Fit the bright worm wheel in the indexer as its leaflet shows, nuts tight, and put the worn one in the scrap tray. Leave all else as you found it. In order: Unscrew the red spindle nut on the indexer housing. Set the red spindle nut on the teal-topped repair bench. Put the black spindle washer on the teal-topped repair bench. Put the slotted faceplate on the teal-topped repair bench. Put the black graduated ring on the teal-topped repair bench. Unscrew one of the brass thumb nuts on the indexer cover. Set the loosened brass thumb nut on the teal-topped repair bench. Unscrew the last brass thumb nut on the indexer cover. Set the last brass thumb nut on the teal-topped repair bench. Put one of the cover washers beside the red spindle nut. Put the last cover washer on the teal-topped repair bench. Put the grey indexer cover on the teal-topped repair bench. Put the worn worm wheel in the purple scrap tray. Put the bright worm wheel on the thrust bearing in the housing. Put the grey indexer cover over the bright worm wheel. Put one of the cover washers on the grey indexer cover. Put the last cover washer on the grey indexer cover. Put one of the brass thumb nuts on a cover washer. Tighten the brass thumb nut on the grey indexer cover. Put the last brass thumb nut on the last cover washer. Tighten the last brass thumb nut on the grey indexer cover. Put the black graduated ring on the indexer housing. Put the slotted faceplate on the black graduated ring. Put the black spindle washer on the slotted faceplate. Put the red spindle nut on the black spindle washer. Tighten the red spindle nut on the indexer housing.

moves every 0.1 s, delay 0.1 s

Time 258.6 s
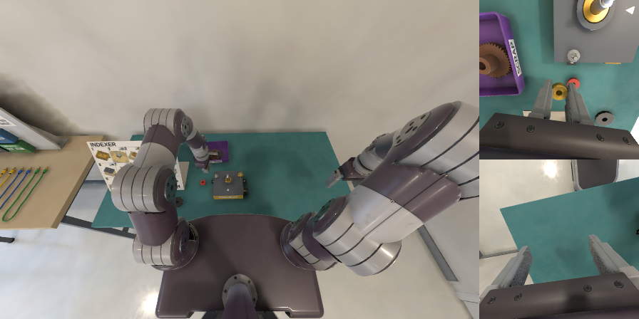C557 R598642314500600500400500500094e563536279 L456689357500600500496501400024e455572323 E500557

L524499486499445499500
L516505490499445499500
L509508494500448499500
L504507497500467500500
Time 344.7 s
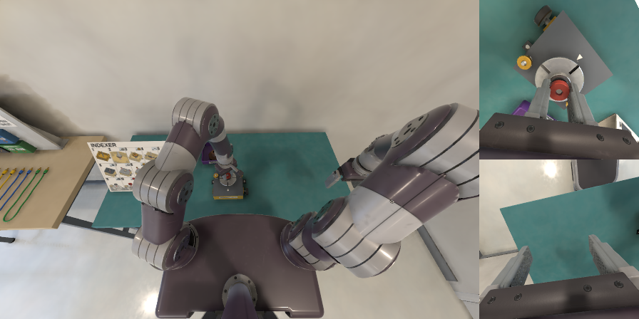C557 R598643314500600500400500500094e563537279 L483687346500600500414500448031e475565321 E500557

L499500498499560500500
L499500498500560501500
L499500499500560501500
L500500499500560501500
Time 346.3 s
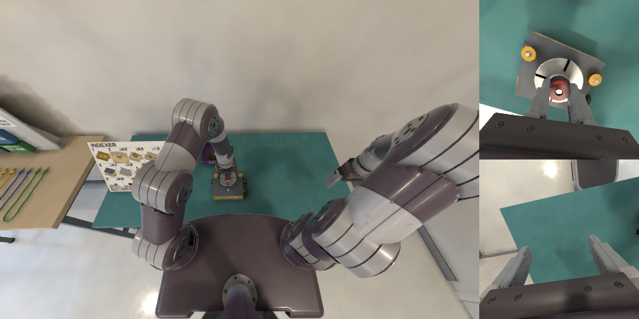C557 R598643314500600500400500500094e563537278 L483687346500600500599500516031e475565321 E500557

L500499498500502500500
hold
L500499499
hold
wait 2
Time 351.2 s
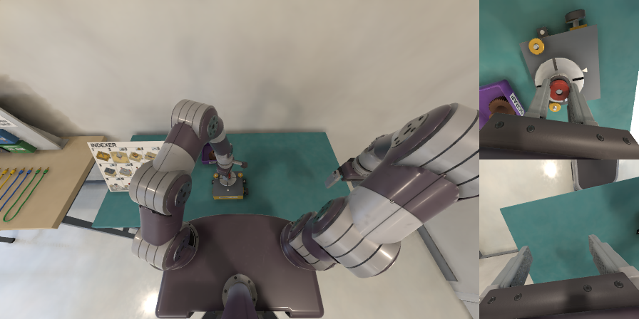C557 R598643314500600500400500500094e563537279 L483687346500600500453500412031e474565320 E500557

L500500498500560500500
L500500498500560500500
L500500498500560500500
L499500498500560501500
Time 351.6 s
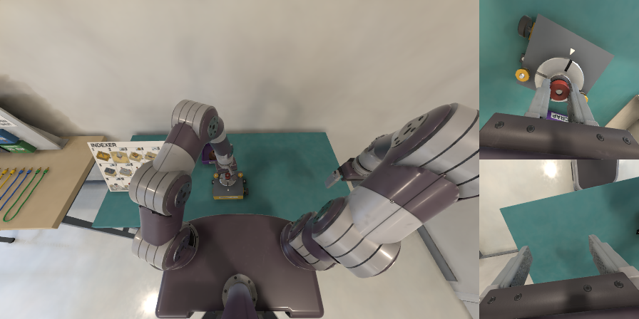C557 R598643314500600500400500500094e563537279 L483687346500600500404500471031e475565320 E500557

L499500498500559501500
L500499498500560500500
L500499498500560500500
L500499498500560501500
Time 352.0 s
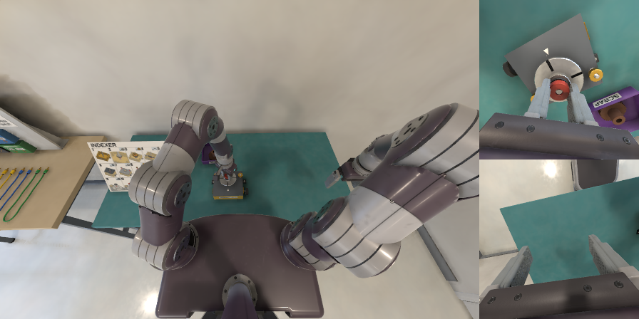C557 R598643314500600500400500500094e563537279 L483687346500600500425500566031e475565320 E500557

L500499498500560501500
Re500501500 L500499498500559501500e502499504
L500499498500560500500
L500499498500560500500
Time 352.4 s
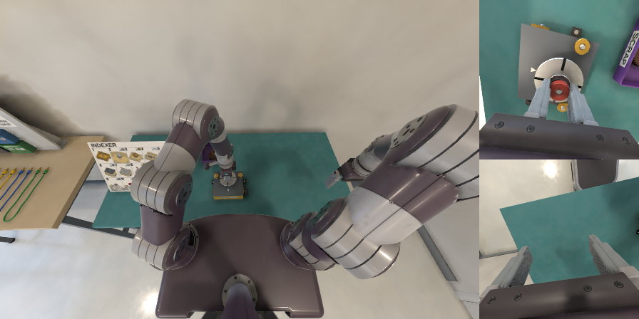C557 R598644314500600500400500500094e563537278 L483688346500600500504500600031e475566321 E500557

L500499498500559500500
L500499498500559500500
L500499498501560500500
L500499498501560500500
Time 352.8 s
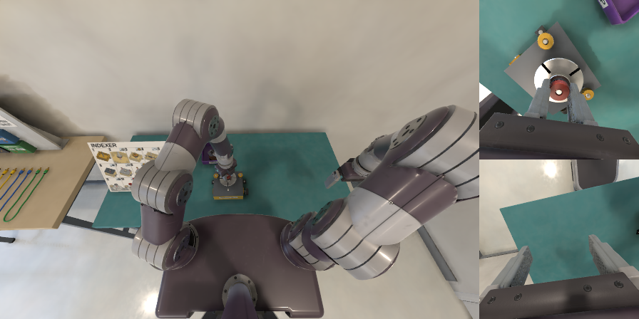C557 R598644314500600500400500500094e563538278 L483688346500600500581500559031e475566321 E500557

L500499498500544500500
L500499498500520500500
hold
hold
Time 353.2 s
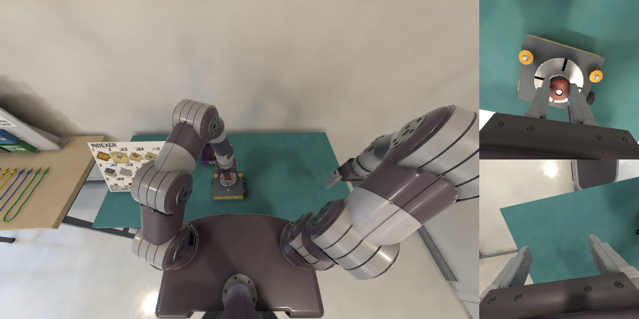C557 R598644314500600500400500500094e563538278 L483688346500600501599500511031e475566321 E500557

L500499499500500500500
hold
hold
hold
L500499499500500500500
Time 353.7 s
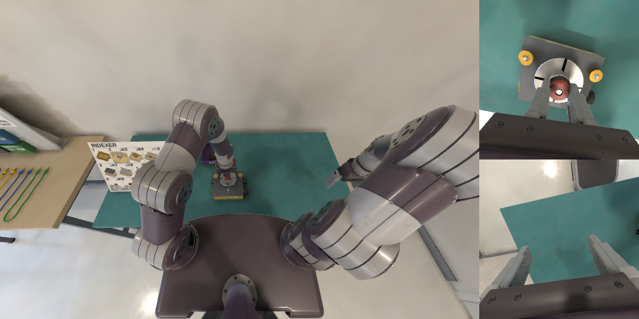C557 R598644314500600500400500500094e563538279 L483688346500600500599500510031e475566321 E500557

hold
hold
hold
L500499499500500500508
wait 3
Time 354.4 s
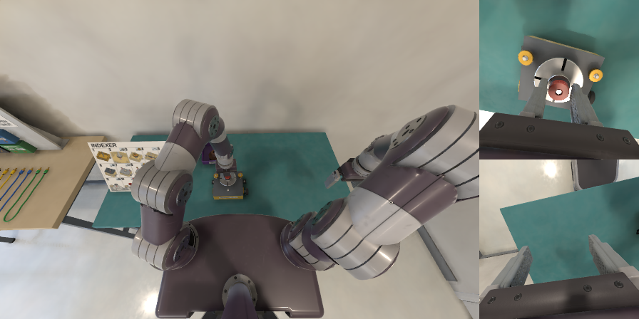C557 R598644314500600500400500500094e563538279 L483688346500600500600500510039e475566321 E500557

L499500499500498500500
L498500499500480500500
L499499499500457499500
L499499498500444499500
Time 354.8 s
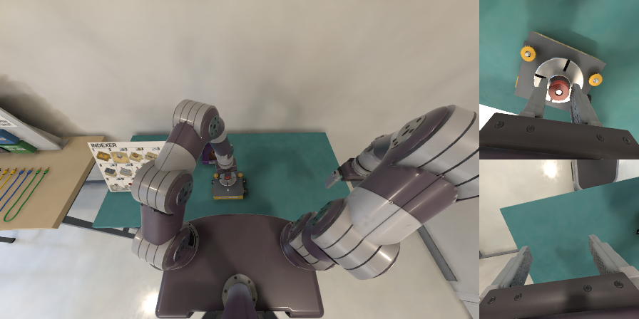C557 R598644314500600500400500500094e563538279 L483688346500600500595500531039e475566321 E500557

L499499498500441500500
L499499499500441500500
L499499499500440500500
L499499499500440500500
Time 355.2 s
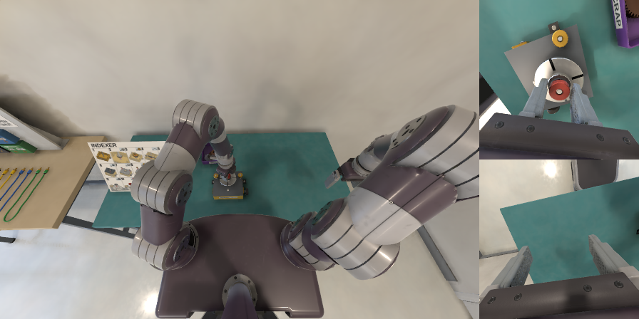C557 R598644314500600500400500500094e563538279 L483688346500600500536500593039e475566321 E500557

L500499499500441499500
L500499499500441499500
L499499499500440500500
L499499499500441500500
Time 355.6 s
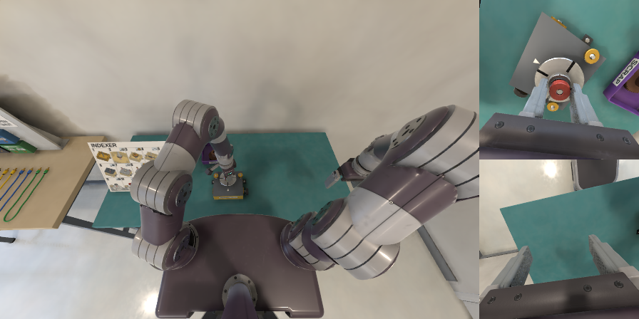C557 R598644314500600500400500500094e563538279 L483688346500600500450500587039e475566321 E500557

L499500499500441499500
L499500499500440499500
L499499499500440499500
L499499499500440499500
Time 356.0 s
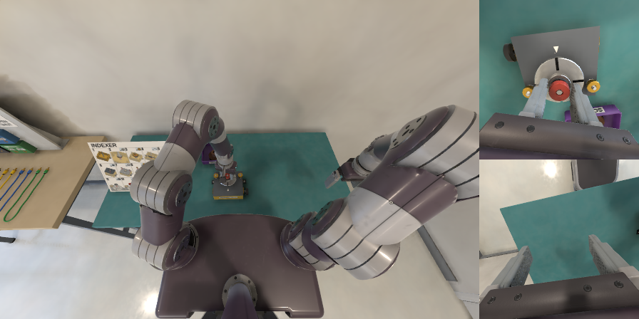C557 R598644314500600500400500500094e563538279 L483688346500600500401500515039e475566321 E500557

L499499498500441500500
L499499499500441500500
L500499499500441499500
L499499499500441499500
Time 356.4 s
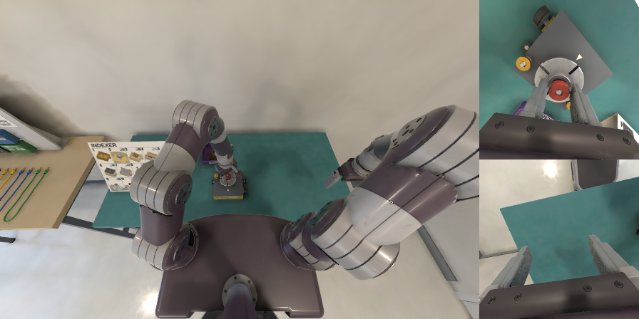C557 R598644314500600500400500500094e563538279 L483688346500600500426500432039e475566321 E500557

L499499499500440499500
L499499499500440499500
L499500499500441500500
L499500499500440500500
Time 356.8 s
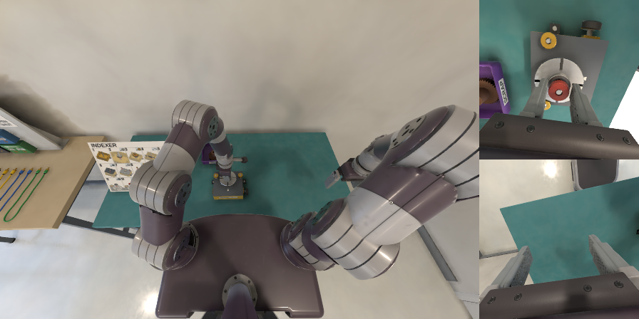C557 R598644314500600500400500500094e563538279 L483688346500600500495500400039e474566321 E500557

L500499499500441500461
L499499498500458500500
L499499499500482500500
hold
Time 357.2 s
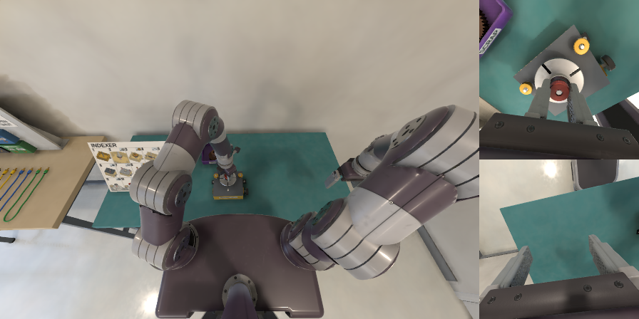C557 R598644314500600500400500500094e563538279 L483688346500600500570500429030e475566321 E500557

L499499498500501500500
L499499498500518500500
L499499498500542500500
L499499498500557500500
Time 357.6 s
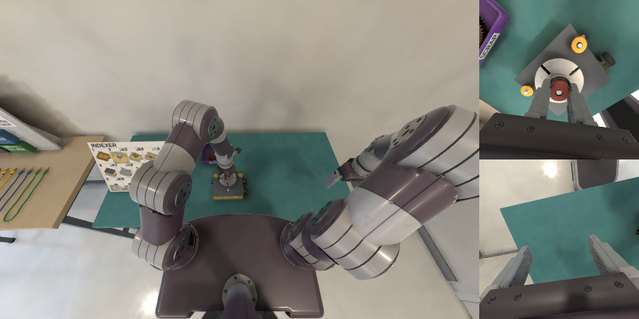C557 R598644314500600500400500500094e563538279 L483688346500600500556500417030e474566321 E500557

L499499498500560500500
L499499498500559500500
L499499498500559500500
L499499498500560500500
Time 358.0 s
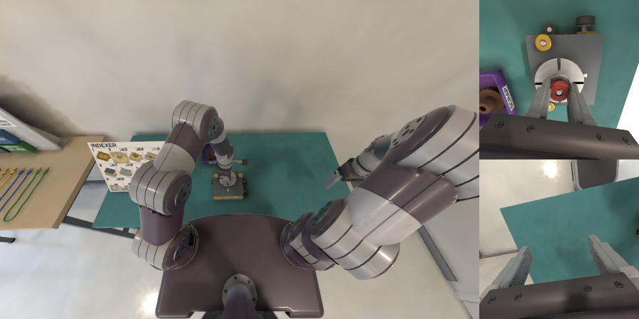C557 R598644314500600500400500500094e563538278 L483688346500600500471500404030e474566320 E500557

L499499499501560500500
L499499499501560500500
L499499499501560500500
L499499499501559500500
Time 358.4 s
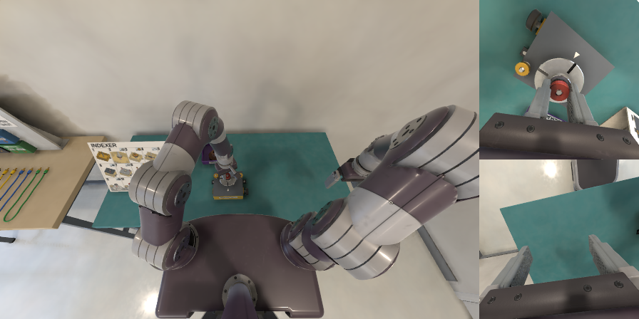C557 R598644314500600500400500500094e563538279 L483688346500600499407500463030e474566320 E500557

L499499499500559500500
L499499499500560500500
L500499499501560500500
L500499499501559500500
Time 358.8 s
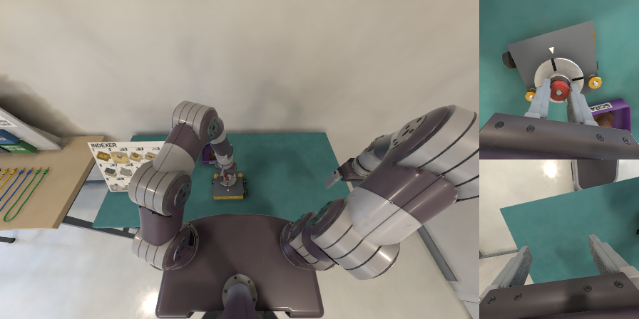C557 R598644314500600500400500500094e563538279 L483688346500600499413500550030e474566321 E500557

Re500501500 L500499499501559500500e502499503
L500499499501560501500
L500499499501560501500
L500499498501551500500
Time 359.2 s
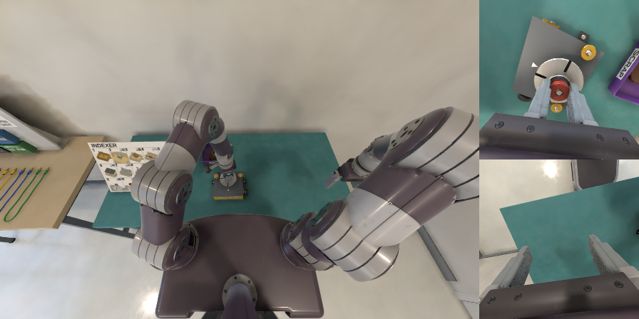C557 R598644314500600500400500500094e563538278 L483688346500600500484500599030e475566321 E500557

L500499498501538500500
L500499498500532500500
L499499499500500500500
L499499499
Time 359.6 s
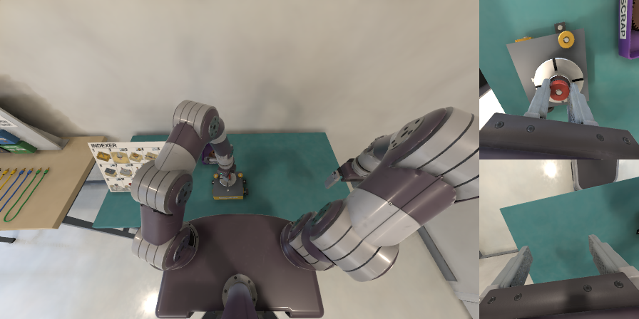C557 R598644314500600500400500500094e563538278 L483688346500600500534500594031e475566321 E500557

hold
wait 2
L499499499500501500500
L499499499500511500500
L499499498500523500500
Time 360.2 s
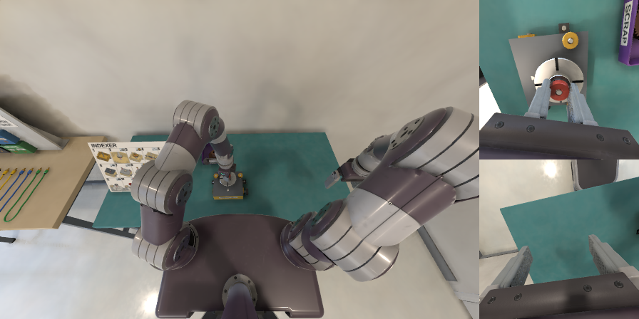C557 R598644314500600500400500500094e563538279 L483688346500600500525500597030e475566321 E500557

L500499498500529500500
L500499498500530500500
L499499499501528500500
L499499499501525500500
